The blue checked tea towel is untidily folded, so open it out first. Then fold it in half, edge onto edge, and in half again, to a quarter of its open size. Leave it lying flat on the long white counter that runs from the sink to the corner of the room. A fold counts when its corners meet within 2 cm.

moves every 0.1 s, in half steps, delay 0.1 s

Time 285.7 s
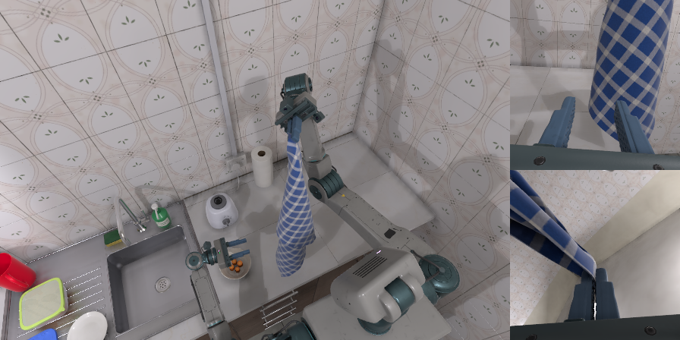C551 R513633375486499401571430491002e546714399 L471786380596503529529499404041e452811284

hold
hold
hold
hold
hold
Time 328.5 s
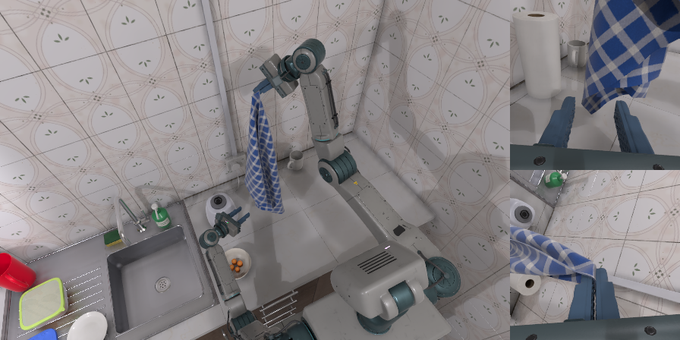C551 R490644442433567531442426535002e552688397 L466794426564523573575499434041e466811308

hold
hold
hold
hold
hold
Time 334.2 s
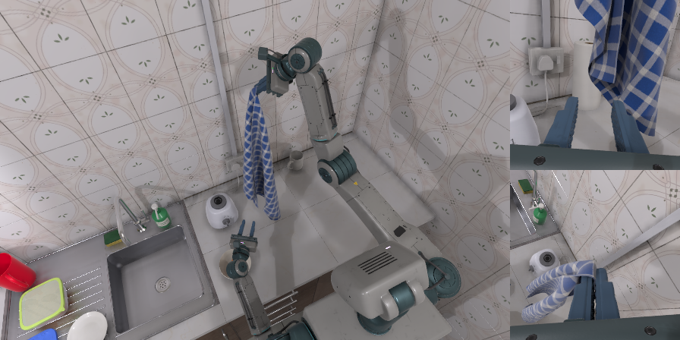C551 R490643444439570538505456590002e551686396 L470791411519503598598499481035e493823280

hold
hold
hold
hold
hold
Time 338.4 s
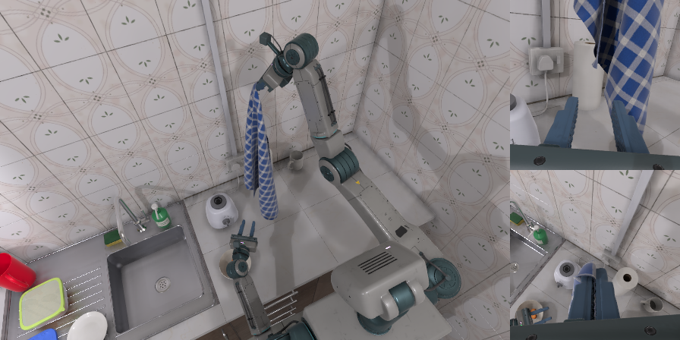C551 R491642447446573541549487586002e551681394 L470791411519503598598499481035e493823280

hold
R502496496
R502496496
hold
hold
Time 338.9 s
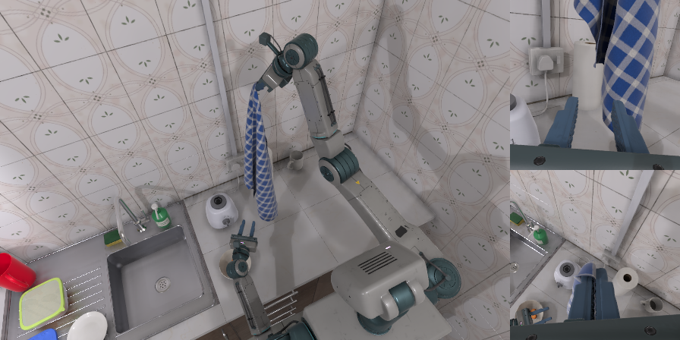C551 R491642447446573541549487586002e551681394 L470791411519503598598499481035e493823280

hold
hold
hold
hold
hold
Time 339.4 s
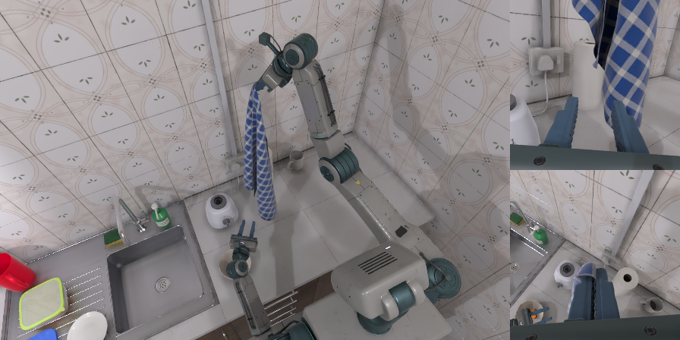C551 R491642447446573541549487586002e551681394 L470791411519503598598499481035e493823280

hold
hold
hold
hold
hold
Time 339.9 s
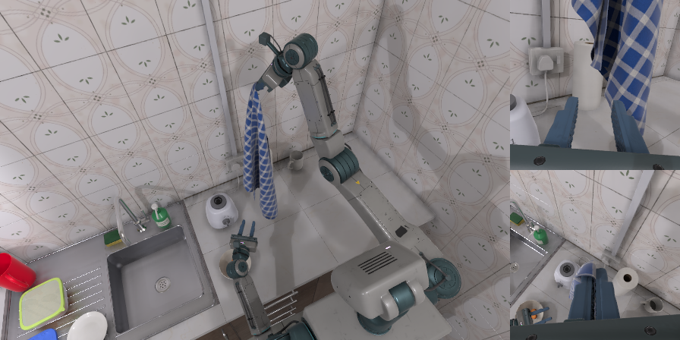C551 R491642447446573541549487586002e551681394 L470791411519503598598499481035e493823280

hold
hold
hold
hold
hold
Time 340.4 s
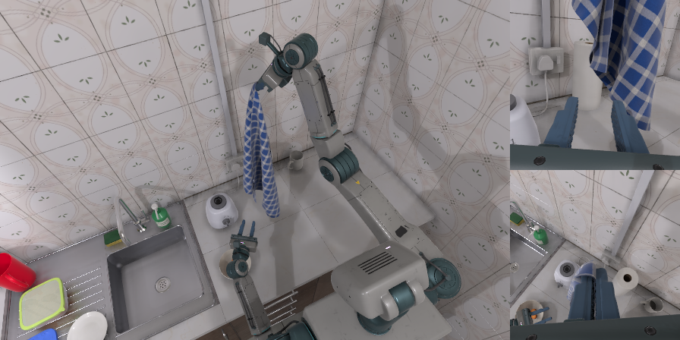C551 R491642447446573541549487586002e551681394 L470791411519503598598499481035e493823280

hold
hold
hold
hold
hold
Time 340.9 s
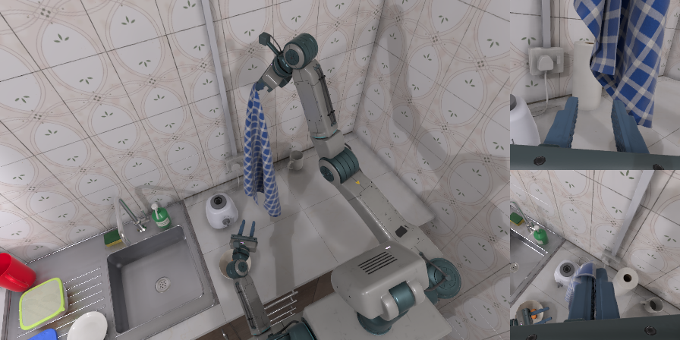C551 R491642447446573541549487586002e551681394 L470791411519503598598499481035e493823280

hold
hold
hold
hold
hold
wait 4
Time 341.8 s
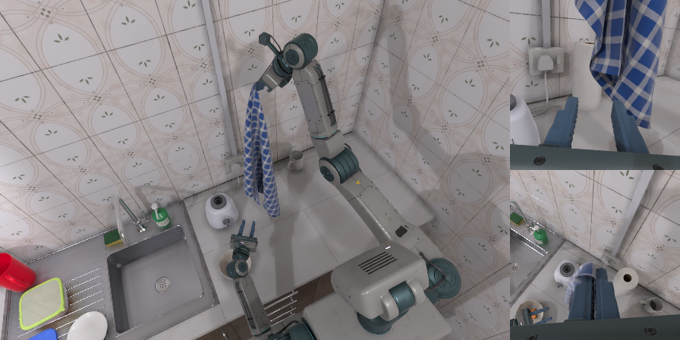C551 R491642447446573541549487586002e551681394 L470791411519503598598499481035e493823280

hold
hold
hold
hold
hold
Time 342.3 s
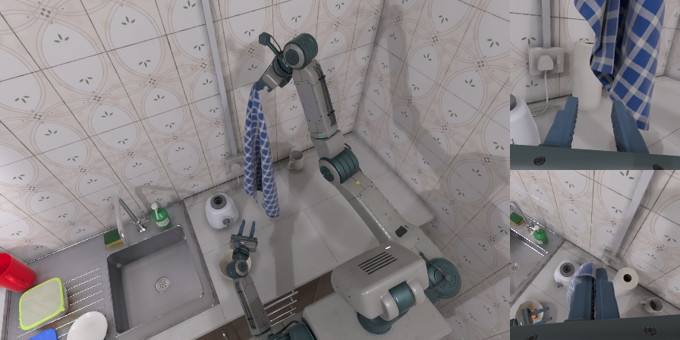C551 R491642447446573541549487586002e551681394 L470791411519503598598499481035e493823280

hold
hold
hold
hold
hold
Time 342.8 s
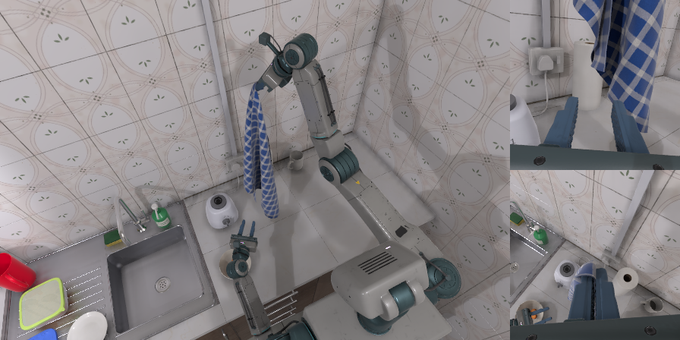C551 R491642447446573541549487586002e551681394 L470791411519503598598499481035e493823280

hold
hold
hold
hold
hold
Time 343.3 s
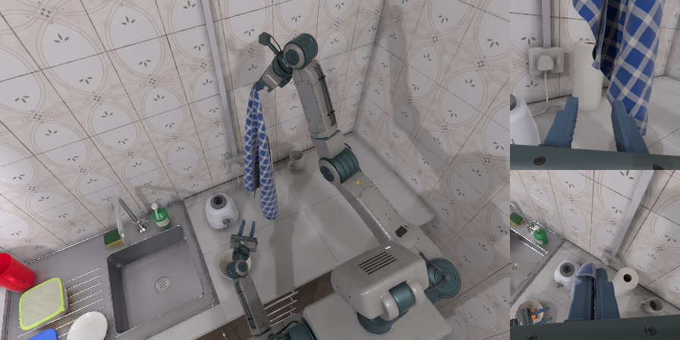C551 R491642447446573541549487586002e551681394 L470791411519503598598499481035e493823280

hold
hold
hold
hold
hold
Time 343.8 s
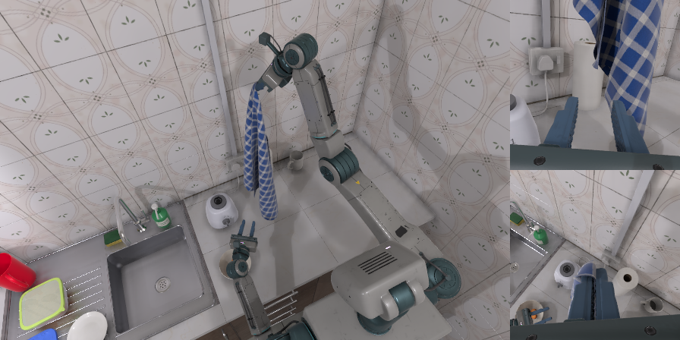C551 R491642447446573541549487586002e551681394 L470791411519503598598499481035e493823280

hold
hold
hold
hold
hold
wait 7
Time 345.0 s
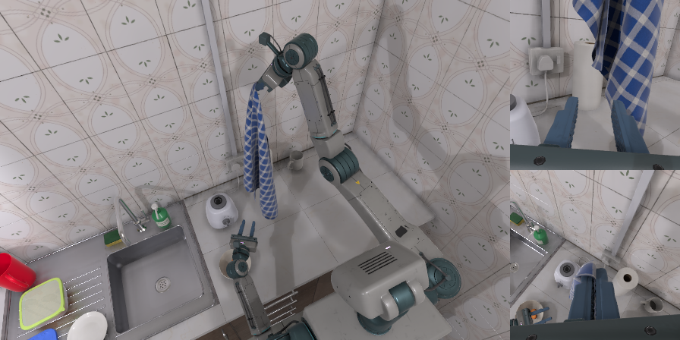C551 R491642447446573541549487586002e551681394 L470791411519503598598499481035e493823280

hold
hold
hold
hold
hold
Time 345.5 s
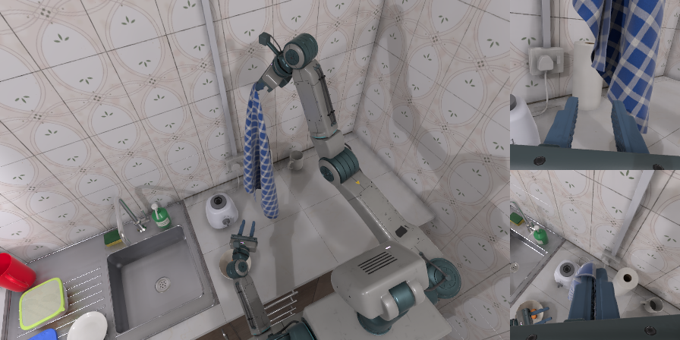C551 R491642447446573541549487586002e551681394 L470791411519503598598499481035e493823280

hold
hold
hold
hold
hold
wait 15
